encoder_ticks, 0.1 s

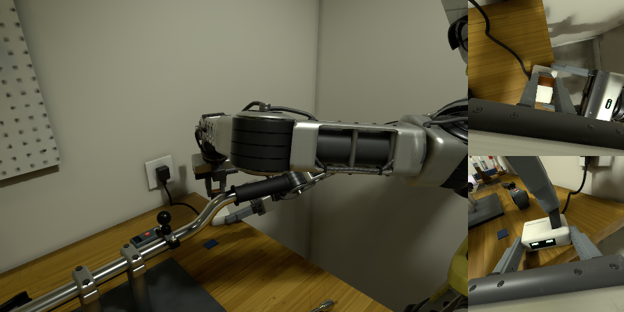R joints 61 -18 -92 44 -157 1 -137, 506 320 920, 40 88 -25, 91 -42 0, 75. L joints 110 60 -119 90 100 -61 2, 530 333 979, 28 -13 -95, -42 -91 0, 25. Torso joints 430. Camera -69 749 1370, 72 -59 -37, -65 -76 -6
2747,1838,1003,2548,258,2057,485,75,3296,2726,698,3069,3181,1358,2070,25,430

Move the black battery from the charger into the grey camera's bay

2750,1840,996,2549,264,2058,490,65,3321,2721,689,3067,3192,1342,2069,0,431
